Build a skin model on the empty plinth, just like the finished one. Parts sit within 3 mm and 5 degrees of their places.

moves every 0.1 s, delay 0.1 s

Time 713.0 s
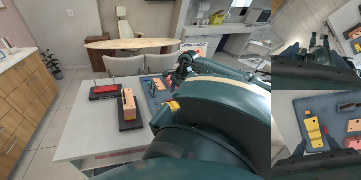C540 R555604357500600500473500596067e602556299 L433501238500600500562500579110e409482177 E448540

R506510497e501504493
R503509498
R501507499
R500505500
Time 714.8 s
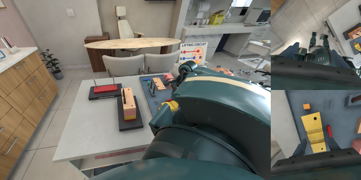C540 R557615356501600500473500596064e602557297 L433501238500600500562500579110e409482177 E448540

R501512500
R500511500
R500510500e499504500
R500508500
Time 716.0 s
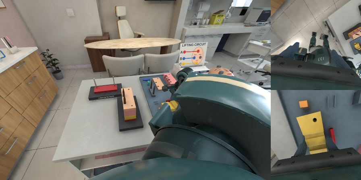C540 R557623356501600500473500596056e602558297 L433501238500600500562500579110e409482177 E448540

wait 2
R500498500
R500496500
R500492500
R499489499
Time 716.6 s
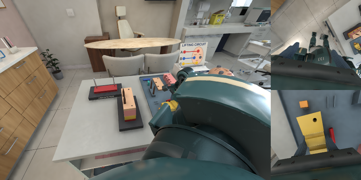C540 R557621356501600500473500596056e602558297 L433501238500600500562500579110e409482177 E448540

R499487499
R500484500
R500482500e500501499
R500480501
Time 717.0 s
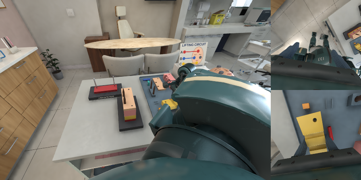C540 R557615356501600500473500596056e602557297 L433501238500600500562500579110e409482177 E448540

R500479501
R500479500
R500479501
R500478502e499500504
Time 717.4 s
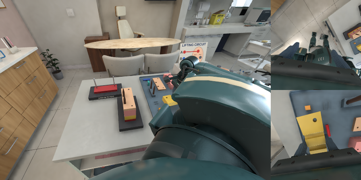C540 R557607356501600500473500596056e603556297 L433501238500600500562500579110e409482177 E448540

R498478504
R495478506e498492510
R491479508e498484514
R488481509
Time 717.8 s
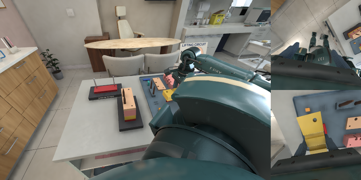C540 R555598359501600500473500596056e602553301 L433501238500600500562500579110e409482177 E448540

R485482510500501500500e495487519
R482483511e493484521
R478485512
R474488513
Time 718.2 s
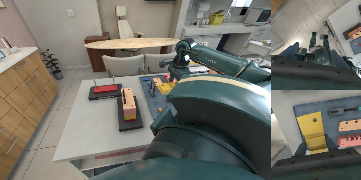C540 R547591363501600500474500596056e599548310 L433502238500600500562500579110e409482176 E448540

R472491513
R470494514500501500500
R468497514
R465499514
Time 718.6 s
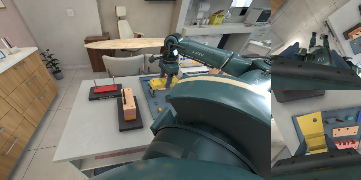C540 R535589369501600499474501597056e592545322 L433502238500600500562500579110e409482176 E448540

R464500514501501501500
R464500515
R464500515500501500500
R463499515500501500500
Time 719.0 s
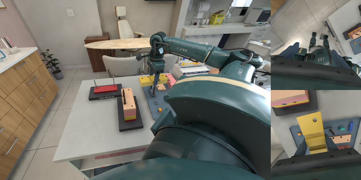C540 R520589376500600500476501597056e581542334 L433502238500600500562500579110e409482176 E448540

R461498514
R460498513501501500500
R459499513
R459499514500501500500
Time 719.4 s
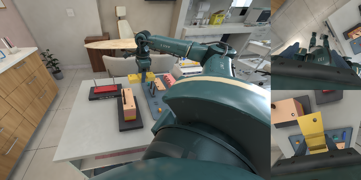C540 R503589381501600500477500597056e568541344 L433502238500600500562500579110e409482176 E448540

R460500514500501501500
R461500512e464494515
R461499510501501500500 Le500501500
R460498510501501500500e462494511
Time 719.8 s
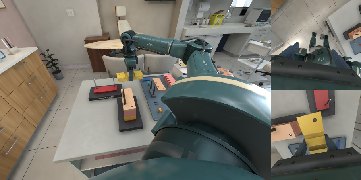C540 R486590387500600500479500598056e552540351 L433502238500600500562500579110e409483176 E448540

R461498510500501500500 Le501503501
R462497510e462494506
R466499507500501500500
R468496505
